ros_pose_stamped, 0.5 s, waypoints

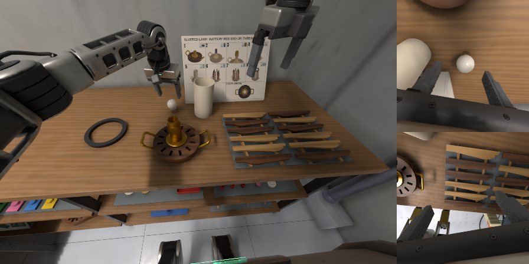R 473 -230 272, 0 0 -100, 33 -94 0, 110. L 610 69 122, 19 -6 -98, 30 95 0, 72. Base. Head -5 48. Camera 119 -7 423, 67 -6 -74, -9 -100 0
right_pose: {position: {x: 0.4727, y: -0.2304, z: 0.2721}, orientation: {x: 0.986, y: 0.166, z: 0.000, w: 0.000}}
right_gripper: {position: 0.1100}
left_pose: {position: {x: 0.6100, y: 0.0686, z: 0.1222}, orientation: {x: 0.150, y: 0.984, z: -0.015, w: 0.097}}
left_gripper: {position: 0.0722}
base: {forward: 0.0000, left: 0.0000, turn_left: 0.000}
head: {pan: -0.088, tilt: 0.836}

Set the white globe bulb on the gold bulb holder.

right_pose: {position: {x: 0.4726, y: -0.2305, z: 0.2720}, orientation: {x: 0.986, y: 0.166, z: 0.000, w: 0.000}}
left_pose: {position: {x: 0.6271, y: 0.0702, z: 0.1124}, orientation: {x: 0.132, y: 0.984, z: -0.015, w: 0.114}}
base: {forward: 0.0001, left: 0.0000, turn_left: 0.000}
